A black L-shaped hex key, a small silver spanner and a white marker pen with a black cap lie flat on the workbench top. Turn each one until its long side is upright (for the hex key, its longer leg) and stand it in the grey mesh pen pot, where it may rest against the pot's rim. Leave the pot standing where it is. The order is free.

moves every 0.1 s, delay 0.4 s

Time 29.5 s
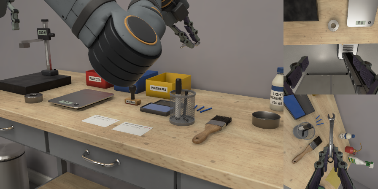C515 R533516472554568550566429525011e493510371 L377512540500600500582500443106e316416503

R482504510508492475500
R487504507493487468500
R492502503475481459500
R496500500460478452500
R499500499452476449500
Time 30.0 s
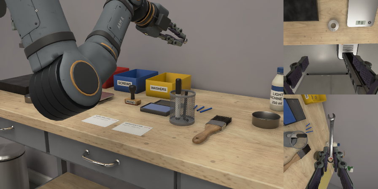C515 R525516478564543564540411520011e469525372 L377512540500600500582500443106e316416503

R500499499450476447500
R500499499449475447500
R500499499449475447500
R500499499452476449500
R500499499465482462500
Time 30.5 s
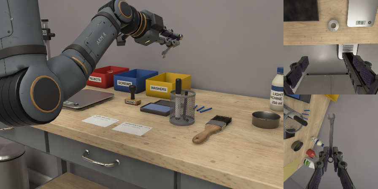C515 R522517480567532567481420557011e453529373 L377512540500600500582500443106e316416503

R500499499479489478500
hold
hold
hold
hold
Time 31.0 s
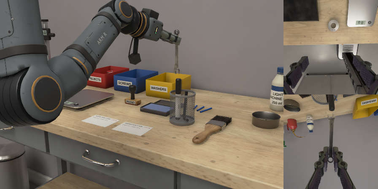C515 R522516480566531568430493571011e453529373 L377512540500600500582500443106e316416503

R500516497
R501533496
R501552496
R500561496
R499562497
R498559497
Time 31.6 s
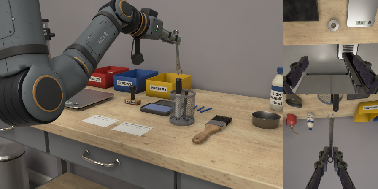C515 R522517480566532568428500570011e453529372 L377512540500600500582500443106e316416503

R498552497
R499544498500500500500
R500535498
R500527498
R500518498
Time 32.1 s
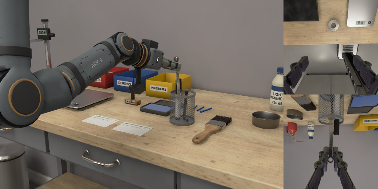C515 R523538479566532568429500570011e445529370 L377512540500600500582500443106e316416503

R500510499500500500514
hold
R500501499
hold
hold
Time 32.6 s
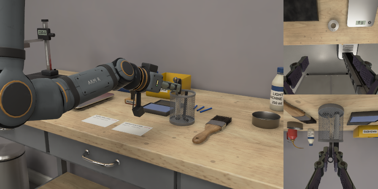C515 R523552479566532568429500570011e441529372 L377512540500600500582500443106e316416503

hold
hold
hold
R495493494
R490485489
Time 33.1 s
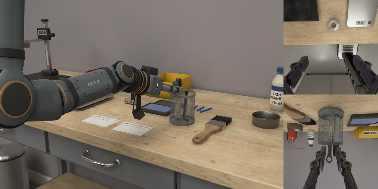C515 R523554479566532568429500570025e441529372 L377512540500600500582500443106e316416503

R484474482
R481465478500500500535
R480458477
R480455478
R482457481
R485461484
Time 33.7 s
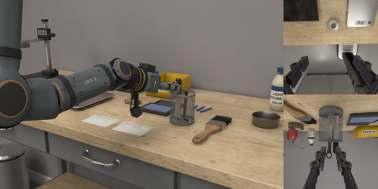C515 R520551477566532568429500570025e440528369 L377512540500600500582500443106e316416503

R490472489
hold
hold
hold
hold
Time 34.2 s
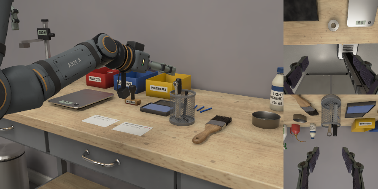C515 R513535469566532568429500570060e436524359 L377512540500600500582500443106e316416503

hold
hold
R501499498
hold
hold
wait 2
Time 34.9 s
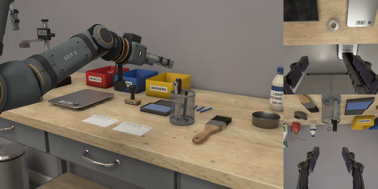C515 R511531468566532568429500570060e436523358 L377512540500600500582500443106e316416503

hold
hold
hold
hold
hold
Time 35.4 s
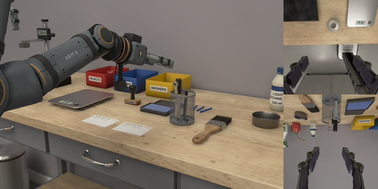C515 R512531468566532568429500570060e437523357 L377512540500600500582500443106e316416503

hold
hold
hold
hold
hold
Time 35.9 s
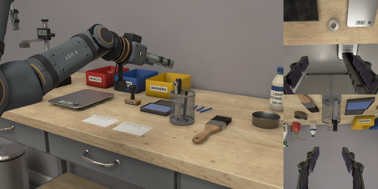C515 R512531468566532568429500570060e437523357 L377512540500600500582500443106e316416503

done
